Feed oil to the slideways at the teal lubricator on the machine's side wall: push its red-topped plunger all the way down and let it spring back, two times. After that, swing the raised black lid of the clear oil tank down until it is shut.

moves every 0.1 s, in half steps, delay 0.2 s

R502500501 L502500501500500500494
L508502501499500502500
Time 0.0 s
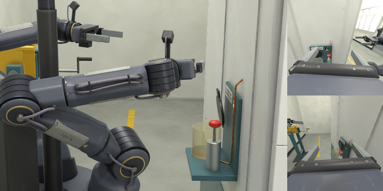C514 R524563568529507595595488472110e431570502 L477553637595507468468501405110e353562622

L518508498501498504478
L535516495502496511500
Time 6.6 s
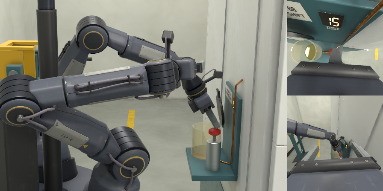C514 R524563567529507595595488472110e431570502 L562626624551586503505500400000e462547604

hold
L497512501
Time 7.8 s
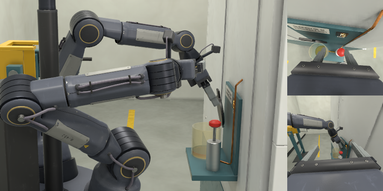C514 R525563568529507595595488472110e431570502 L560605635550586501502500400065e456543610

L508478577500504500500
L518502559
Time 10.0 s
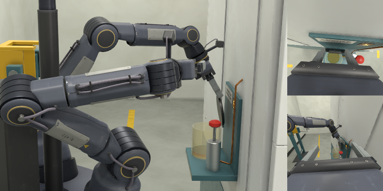C514 R525563568529507595595488472110e431570502 L567605656551586499498500400065e466549624

hold
hold
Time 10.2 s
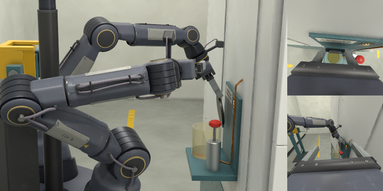C514 R525563568529507595595488472110e431570502 L567605656551586499498500400064e466549624

hold
hold
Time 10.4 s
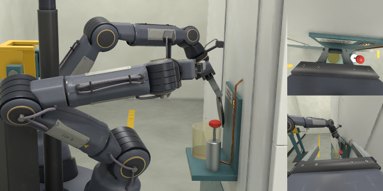C514 R525563568529507595595488472110e431570502 L567605656551586499498500400040e466549624

hold
L491500501500500500496
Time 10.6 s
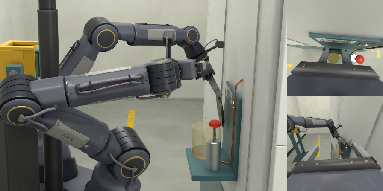C514 R525563568529507595595488472110e431570502 L567605656551586499498500400040e466549624

L477502500
L458510500499500502500
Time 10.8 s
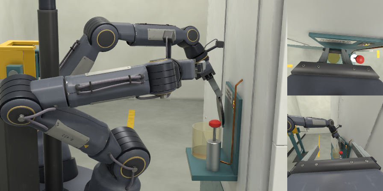C514 R525563568529507595595488472110e431570502 L567605656551586499498500400040e466549624

L441520501501502504500
L434532501500500506500
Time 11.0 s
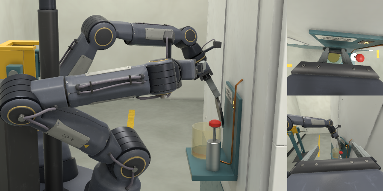C514 R525563568529507595595488472110e431570502 L564606656551586499498500400040e464548624

L438540502500500506500
L444546502
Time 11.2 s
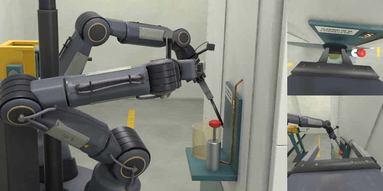C514 R525563568529507595595488472110e431570502 L558609656550586499498500400040e459545623

L451552500501500504500
L458560500501500504507
